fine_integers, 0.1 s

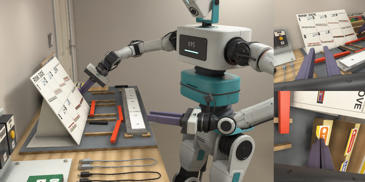R 566 -389 61, 64 -25 -72, 67 -26 69, 1. L 466 213 130, 70 -72 0, -72 -70 0, 24. Base. Camera 972 1128 531, -42 -86 -28, -90 44 -1
56607,-38876,6082,20255,13815,5544,91,46560,21277,12963,17494,-7352,17522,2394,0,0,0

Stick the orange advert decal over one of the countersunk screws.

56602,-38875,6527,20226,13786,5595,0,46526,21296,12970,17513,-7350,17501,2394,-5,6,4
